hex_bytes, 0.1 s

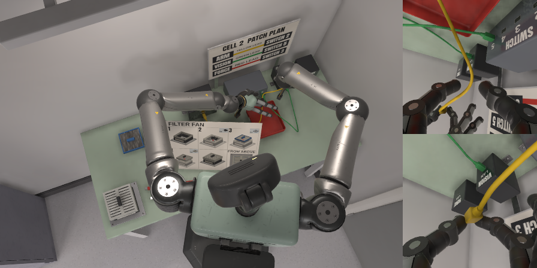R 377 1393 749, 34 84 42, -86 10 50, 8, tips 0 -13 143, 23 77 145, 0 13 145, -23 88 141. L 224 1442 688, 63 64 44, -64 10 76, 22, tips 0 20 145, 23 -103 129, 0 -19 147, -23 -102 129. Base. Camera 1620, -3 94 33, 100 3 0

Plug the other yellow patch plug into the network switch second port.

800800800800800800FFF8008008008008008008008008008008008007FA80A8608027ED7F2D3B800800800800800800800800800800800800800800800
